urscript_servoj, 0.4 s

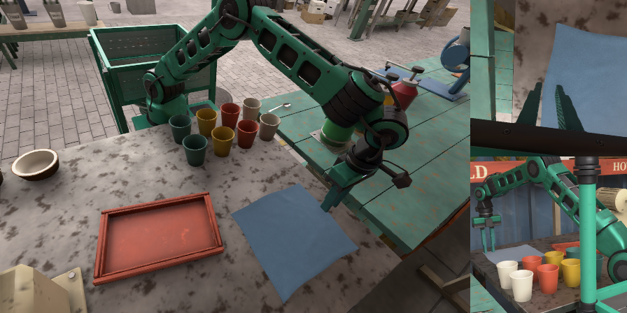R joints -22 42 -11 69 -20 68 34, 947 170 43, 0 0 -100, -3 -100 0, 26. Camera 1082 -288 558, -57 43 -70, 52 85 10
servoj([-0.3886, 0.7327, -0.1929, 1.1999, -0.3480, 1.1877, 0.5993])
rq_move(203)

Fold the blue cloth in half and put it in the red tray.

servoj([-0.3997, 0.7590, -0.2041, 1.2230, -0.3356, 1.1346, 0.5886])
